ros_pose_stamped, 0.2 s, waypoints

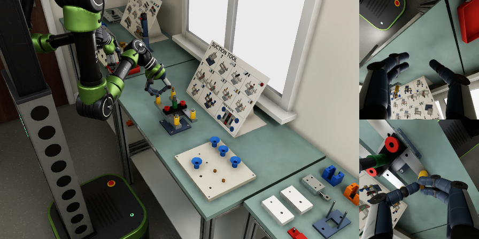R 385 -100 135, 7 -8 -99, -76 64 -10, 0, tips 0 -8 128, 12 7 130, -12 9 130. L 318 165 188, 26 -6 -96, 68 72 14, 42, tips 0 30 145, 12 -29 146, -12 -29 146. Base. Camera -213 -1152 970, 43 64 -63, 83 -56 -1
right_pose: {position: {x: 0.3849, y: -0.0998, z: 0.1354}, orientation: {x: -0.420, y: 0.906, z: -0.051, w: 0.014}}
right_gripper: {position: 0.0000}
right_thumb: {thumb_x: 0.0000, thumb_y: -0.0079, thumb_z: 0.1284}
right_index: {index_x: 0.0115, index_y: 0.0067, index_z: 0.1295}
right_middle: {middle_x: -0.0115, middle_y: 0.0095, middle_z: 0.1305}
left_pose: {position: {x: 0.3182, y: 0.1648, z: 0.1877}, orientation: {x: 0.377, y: 0.917, z: 0.023, w: 0.131}}
left_gripper: {position: 0.0416}
left_thumb: {thumb_x: 0.0000, thumb_y: 0.0301, thumb_z: 0.1454}
left_index: {index_x: 0.0115, index_y: -0.0286, index_z: 0.1464}
left_middle: {middle_x: -0.0115, middle_y: -0.0286, middle_z: 0.1464}
base: {forward: 0.0000, left: 0.0000, turn_left: 0.000}

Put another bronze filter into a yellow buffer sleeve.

right_pose: {position: {x: 0.3852, y: -0.0998, z: 0.1354}, orientation: {x: -0.420, y: 0.906, z: -0.051, w: 0.014}}
right_gripper: {position: 0.0058}
right_thumb: {thumb_x: 0.0000, thumb_y: -0.0139, thumb_z: 0.1294}
right_index: {index_x: 0.0115, index_y: 0.0127, index_z: 0.1305}
right_middle: {middle_x: -0.0115, middle_y: 0.0135, middle_z: 0.1305}
left_pose: {position: {x: 0.3181, y: 0.1647, z: 0.1877}, orientation: {x: 0.377, y: 0.917, z: 0.023, w: 0.130}}
left_gripper: {position: 0.0420}
left_thumb: {thumb_x: 0.0000, thumb_y: 0.0298, thumb_z: 0.1454}
left_index: {index_x: 0.0115, index_y: -0.0281, index_z: 0.1463}
left_middle: {middle_x: -0.0115, middle_y: -0.0280, middle_z: 0.1463}
